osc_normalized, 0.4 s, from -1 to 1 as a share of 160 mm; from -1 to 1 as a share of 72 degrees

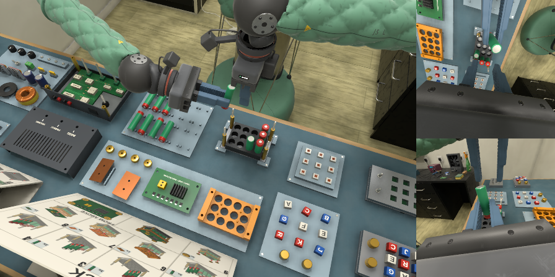R 719 87 154, -16 97 -18, 97 19 16, 17. L 721 138 198, 0 0 -100, -100 0 0, 32. Base. Camera 1134 222 698, -47 -21 -86, -38 93 -1

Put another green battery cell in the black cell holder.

[0.010, 0.102, 0.018, 0.092, 0.096, -0.095, 1.00, -0.005, -0.011, 0.004, 0.000, 0.000, 0.000, 0.42, 0.000, 0.000, 0.000]
